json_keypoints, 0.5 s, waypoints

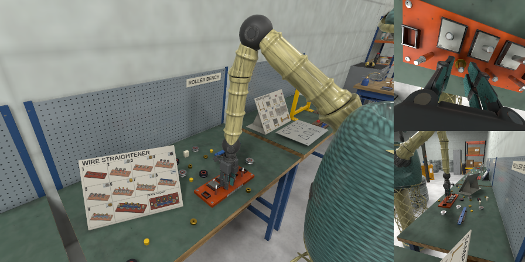R 538 -229 61, 1 -1 -100, -35 -94 0, 33. Base. Camera 290 603 808, 41 -79 -46, -88 -47 2
{"arm": {"points": [537.1, -228.3, 180.9, 546.9, -204.4, 60.8, 528.6, -253.6, 61.0]}, "base": [0.0, 0.0, 0.000]}

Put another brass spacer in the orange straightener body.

{"arm": {"points": [621.4, -227.7, 226.5, 632.7, -198.0, 106.2, 610.1, -259.4, 106.8]}, "base": [0.1, 0.0, 0.001]}
